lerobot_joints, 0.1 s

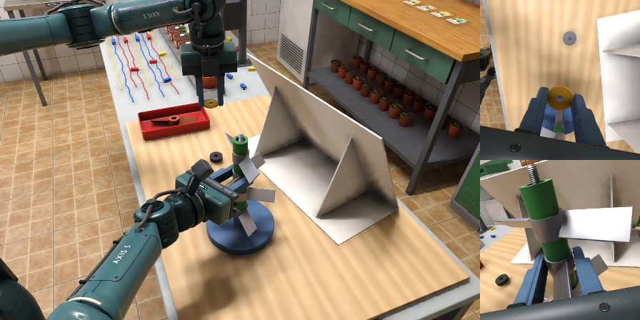R joints 68 4 -101 75 -28 -29 -73, 561 191 169, 67 72 -18, 73 -68 0, 33. L joints 71 54 -57 84 -103 106 120, 509 367 237, 0 0 -100, 100 9 0, 31. Torso joints 504. Camera 525 -356 656, 5 77 -63, 100 -6 0
{"right_j1.pos": 68.2, "right_j2.pos": 4.0, "right_j3.pos": -101.4, "right_j4.pos": 75.5, "right_j5.pos": -28.5, "right_j6.pos": -29.4, "right_j7.pos": -73.0, "right_grip.pos": 30, "left_j1.pos": 71.1, "left_j2.pos": 54.2, "left_j3.pos": -56.8, "left_j4.pos": 84.1, "left_j5.pos": -103.4, "left_j6.pos": 106.1, "left_j7.pos": 119.7, "left_grip.pos": 28, "t1.pos": 504.0}

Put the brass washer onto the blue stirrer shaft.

{"right_j1.pos": 68.7, "right_j2.pos": 4.1, "right_j3.pos": -101.5, "right_j4.pos": 75.9, "right_j5.pos": -27.9, "right_j6.pos": -29.5, "right_j7.pos": -73.2, "right_grip.pos": 0, "left_j1.pos": 78.7, "left_j2.pos": 52.4, "left_j3.pos": -62.7, "left_j4.pos": 83.6, "left_j5.pos": -99.3, "left_j6.pos": 107.3, "left_j7.pos": 123.1, "left_grip.pos": 0, "t1.pos": 501.3}
